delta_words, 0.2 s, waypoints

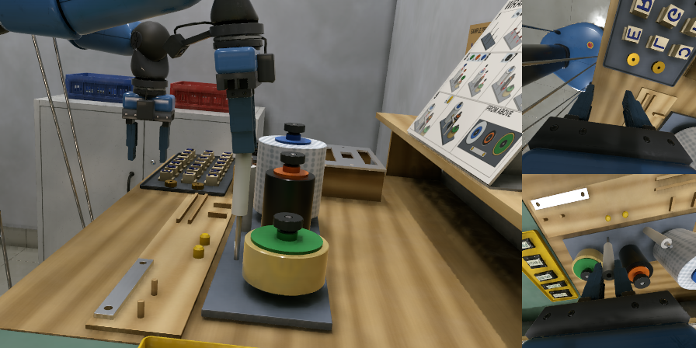R -13 119 657, 14 99 -1, 7 0 100, 21. L -213 220 982, -1 100 1, 100 1 3, 52. Base. Camera 303, 2 24 97, 100 -8 0

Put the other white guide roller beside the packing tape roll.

R down 5 tipaway 0 close 21 L right 0 tipaway 0 B500500500
